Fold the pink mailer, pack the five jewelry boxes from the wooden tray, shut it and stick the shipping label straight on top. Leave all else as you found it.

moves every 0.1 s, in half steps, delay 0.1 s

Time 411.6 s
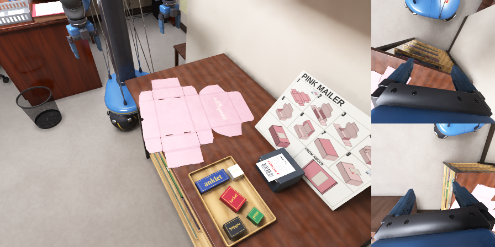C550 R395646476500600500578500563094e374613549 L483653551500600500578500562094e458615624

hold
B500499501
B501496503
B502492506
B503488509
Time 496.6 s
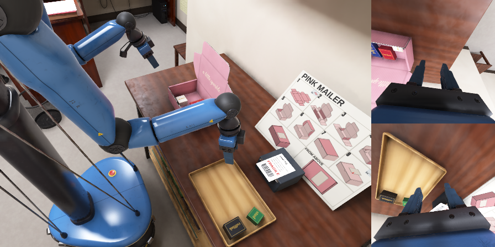C550 R549670351522597491542499591056e459623341 L468657476538591518457500590040e378626429

R543502370499536499500
R541502379499534499500
R535504395497530500500
R523502426497520500500
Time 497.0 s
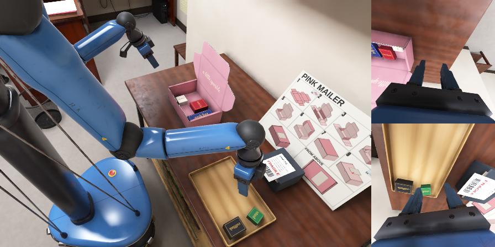C550 R558671324518597485564500577056e468620335 L468657476538591518457500590040e378626429

R512500460499512499500
R505498483
hold
R500498500500500500500
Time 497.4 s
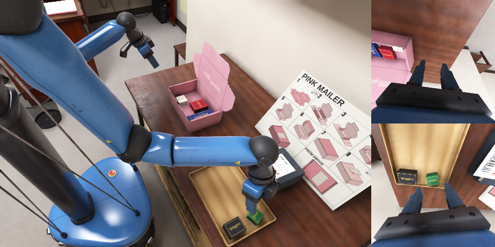C550 R560671316517597483570500572056e470619333 L468657476538591518457500590040e378626429

hold
R501506499
R507534493
R512562487
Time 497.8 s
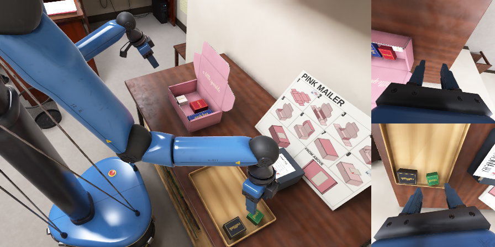C550 R561672316517597483570500572056e471619333 L468657476538591518457500590040e378626429

R513568485
R513560485
R511548488
R507536493500500500478
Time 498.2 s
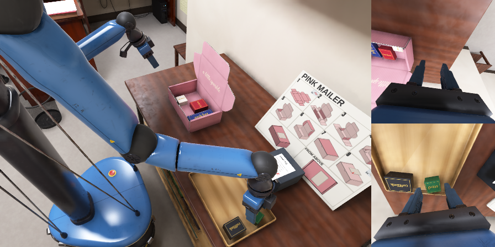C550 R564687312517597483570500572056e475617332 L468657476538591518457500590040e378626429

R503520497
hold
hold
hold
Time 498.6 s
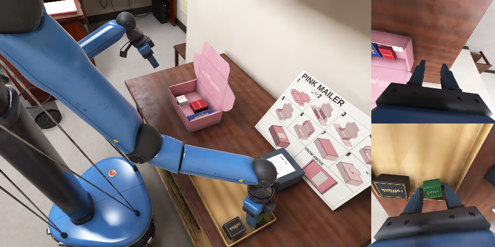C550 R564690312517597483570500572040e477616332 L468657476538591518457500590040e378626429

hold
R500494500
R500460500501500499494
R498426506
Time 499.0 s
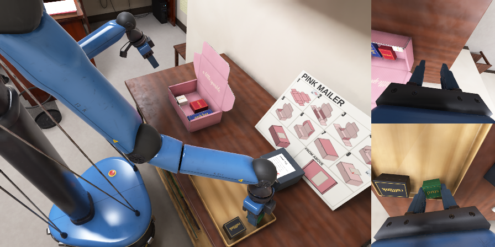C550 R564687312517597483570500572039e475616332 L468657476538591518457500590040e378626429

R485418526500494500500
R472430553499484501500
R461456583499476501500
R452478605499470501500
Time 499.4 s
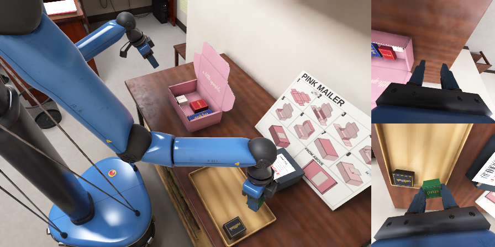C550 R559672323519597485562500579039e468620335 L468657476538591519457500590040e378626429

R446490615500468500500
R445490617501466501500
R445490617501466501500
R445492617501466501500
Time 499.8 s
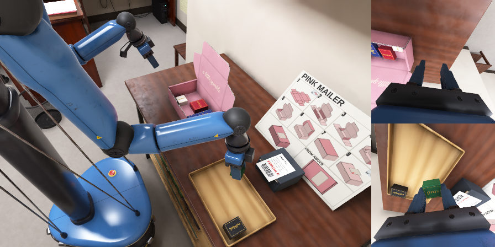C550 R547669348522597490540500592039e456624341 L468657476538591519457500590040e378626430

R445492617501466501500
R445490617500466500500
R445490617500468500500
R447492616501468501500
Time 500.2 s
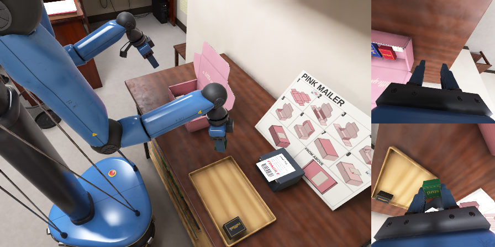C550 R535667374524597496516500599039e449625344 L468657476538591519457499590040e378626429

R446494618501466501500
R446494618501466501500
R445496617501466501500
R445500617500464500500
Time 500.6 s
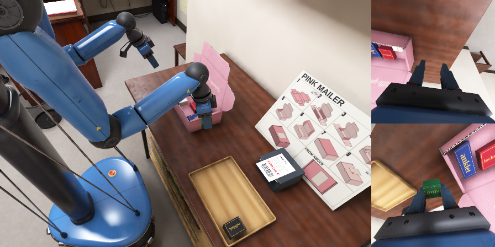C550 R524666399524597502491500600039e448625349 L468657476538591519457499590040e378626429

R443504618500464500500
R443504615501466501500
R448504606501468501500
R453504592501472501500
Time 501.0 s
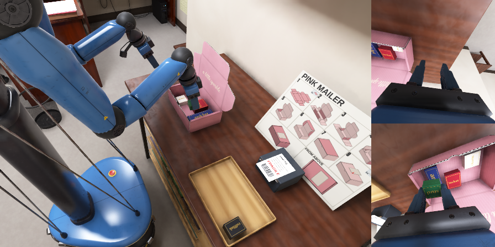C550 R512666424523597508466500594039e449623357 L468657476538591519457500590040e378626429

R468502563501480501500
R482502535500488500500
R492500515
hold
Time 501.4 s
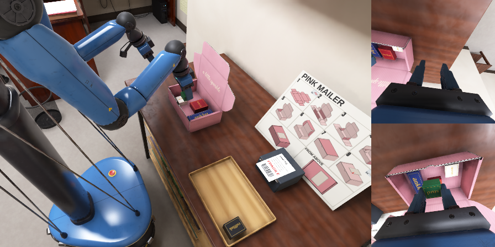C550 R507667433522597510457500590039e450622361 L468657476538591518457500590040e378626429

hold
R500500500
R500508500
R501542501
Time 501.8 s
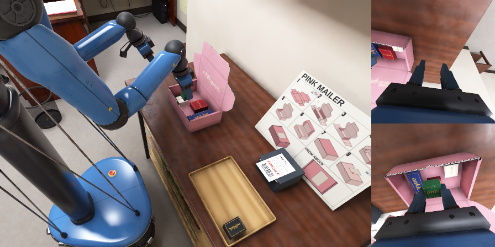C550 R507668433522597510457500590039e450622361 L468657476538591518457500590040e378626429

R504578501
R504592501501500501500
R501584501
R500560500
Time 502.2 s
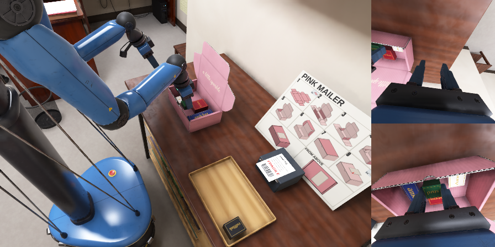C550 R508686434521597510457500590039e450622362 L468657476538591518457500590040e378626429

R499534499501500499514
R497514500500500500506
hold
R500500500
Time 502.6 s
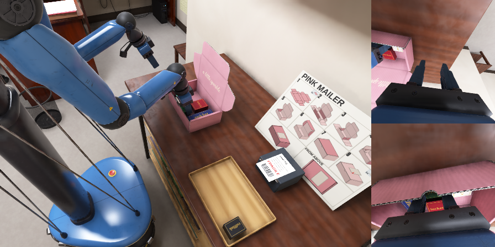C550 R508690434521597510457500590045e450622362 L468657476538591518457500590040e378626429

hold
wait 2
R500452500
R503408497500500500509
R510400480
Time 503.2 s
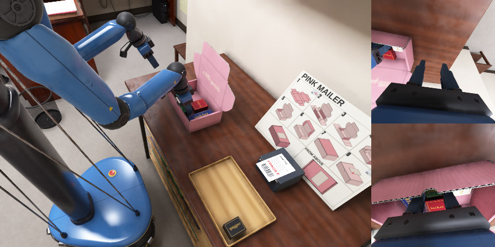C550 R508683434521597511457500590045e450622361 L468657476538591518457500590040e378626429

R521416455
R539450420497500503500
R553482392496498504500
R557498379
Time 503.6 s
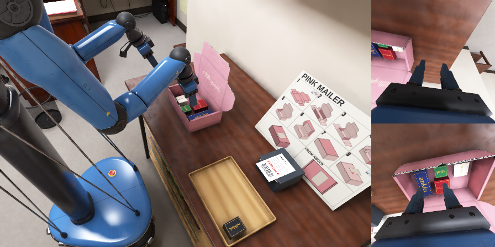C550 R514669421520597510457500590054e450624354 L468657476538591518457500590040e378626429

R554498376497500503500
R545500374497500503500
R536502372
R529504371499500501500
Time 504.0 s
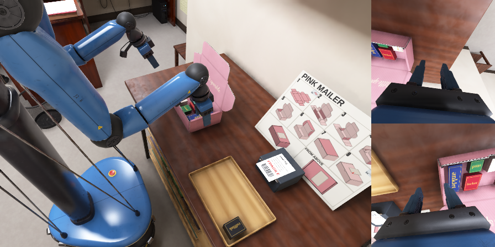C550 R525669394517598509456499590054e447626345 L468657476538591518457500590040e378626429

R528504369
R526504368
R526502368499498499500
R526502368
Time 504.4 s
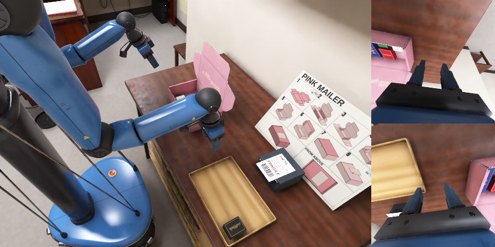C550 R531669365517598510456499590054e444626339 L468657476538591518457500590040e378626429

R525500370500498500500
R524502371500500497500
R524504371500500497500
R525504370500498497500
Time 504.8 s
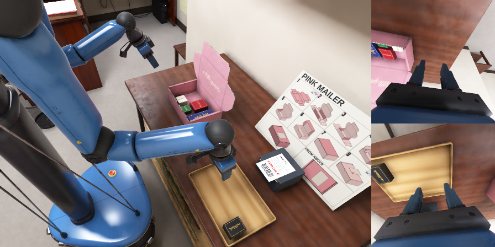C550 R536670337518598511454498589054e448626335 L468657476538591518457500590040e378626429

R526502368500500494500
R524502377
R521502395498500496500
R516502428
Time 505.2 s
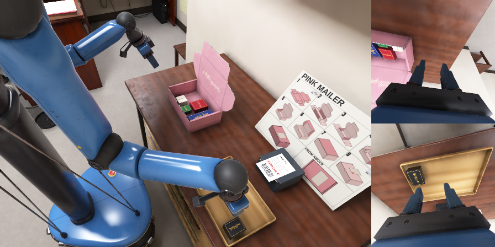C550 R541671310520597512454499589054e455624328 L468657476538591518457500590040e378626429

R509500460
R503498481499500499500
hold
hold
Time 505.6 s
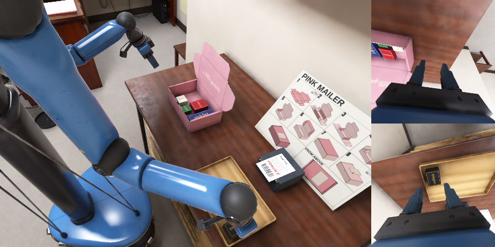C550 R543671302521597512454500589054e457623326 L468657476538591518457500590040e378626429

hold
R507542507
R515580513
R513576512
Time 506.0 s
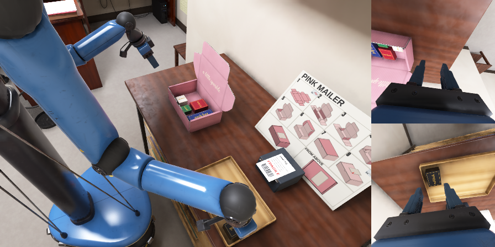C550 R544677303521597511454500589054e458623327 L468657476538591518457500590040e378626429

R512554508
R507532504
R502514504
R494504510
